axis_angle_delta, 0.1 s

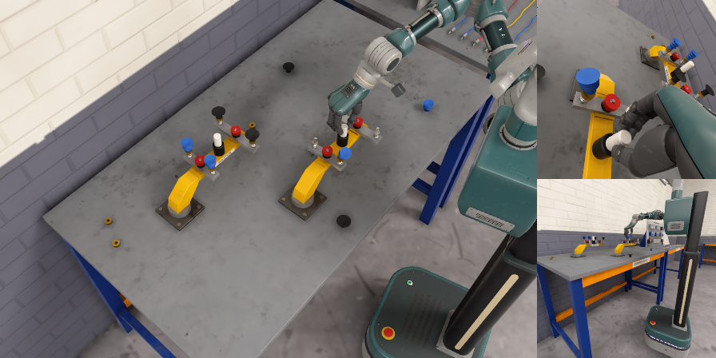R 455 -49 1025, -2 3 -100, 56 83 1, 11, tips 16 33 124, 23 61 126, 7 58 125, -10 43 56, -22 42 51. Base. Camera 151 895 2155, 29 -50 -82, -88 -48 -2

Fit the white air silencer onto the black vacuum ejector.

position: -0.1 0.1 0.4; rotation: 0.11 0.10 0.99 0.5; gripper: 1.2; thumb: 0.0 -0.1 0.0; index: 0.0 0.1 0.0; middle: 0.0 0.1 0.0; ring: 0.0 0.0 0.0; little: 0.1 0.0 0.0
base: 0.0 0.0 0.0
